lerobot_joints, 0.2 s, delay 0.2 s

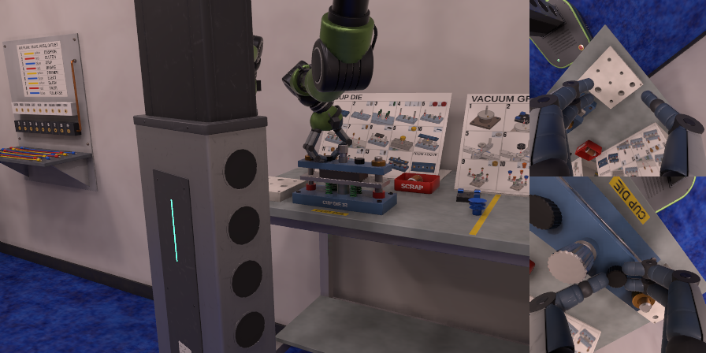R joints -60 19 71 -40 -85 -96, 399 188 115, 0 0 -100, -92 39 0, 16, tips 0 -19 127, 12 14 130, -12 14 130. L joints 36 -19 129 -16 -72 -157, 318 429 204, 0 0 -100, 51 86 0, 65, tips 0 42 145, 12 -40 146, -12 -41 146. Torso joints 835. Base. Camera -558 -728 387, 61 76 -23, 77 -63 -5
{"right_j1.pos": -59.8, "right_j2.pos": 19.5, "right_j3.pos": 70.7, "right_j4.pos": -39.8, "right_j5.pos": -85.4, "right_j6.pos": -95.6, "right_grip.pos": 13, "right_thumb_x.pos": 0.0, "right_thumb_y.pos": -19.1, "right_thumb_z.pos": 126.7, "right_index_x.pos": 11.5, "right_index_y.pos": 13.8, "right_index_z.pos": 130.0, "right_middle_x.pos": -11.5, "right_middle_y.pos": 14.2, "right_middle_z.pos": 129.7, "left_j1.pos": 35.8, "left_j2.pos": -19.1, "left_j3.pos": 128.6, "left_j4.pos": -15.6, "left_j5.pos": -72.5, "left_j6.pos": -156.6, "left_grip.pos": 51, "left_thumb_x.pos": 0.0, "left_thumb_y.pos": 41.6, "left_thumb_z.pos": 145.1, "left_index_x.pos": 11.5, "left_index_y.pos": -40.2, "left_index_z.pos": 146.2, "left_middle_x.pos": -11.5, "left_middle_y.pos": -40.7, "left_middle_z.pos": 146.1, "t1.pos": 834.5, "forward.pos": 0.0, "left.pos": 0.0, "turn_left.pos": 0.0}

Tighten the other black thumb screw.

{"right_j1.pos": -60.0, "right_j2.pos": 20.8, "right_j3.pos": 68.6, "right_j4.pos": -40.5, "right_j5.pos": -88.9, "right_j6.pos": -90.3, "right_grip.pos": 2, "right_thumb_x.pos": 0.0, "right_thumb_y.pos": -12.5, "right_thumb_z.pos": 123.7, "right_index_x.pos": 11.5, "right_index_y.pos": 6.9, "right_index_z.pos": 126.6, "right_middle_x.pos": -11.5, "right_middle_y.pos": 6.6, "right_middle_z.pos": 126.8, "left_j1.pos": 35.8, "left_j2.pos": -19.1, "left_j3.pos": 128.6, "left_j4.pos": -15.6, "left_j5.pos": -72.5, "left_j6.pos": -156.6, "left_grip.pos": 52, "left_thumb_x.pos": 0.0, "left_thumb_y.pos": 42.2, "left_thumb_z.pos": 144.9, "left_index_x.pos": 11.5, "left_index_y.pos": -41.1, "left_index_z.pos": 146.0, "left_middle_x.pos": -11.5, "left_middle_y.pos": -41.1, "left_middle_z.pos": 145.9, "t1.pos": 834.4, "forward.pos": -0.1, "left.pos": 0.0, "turn_left.pos": 0.0}
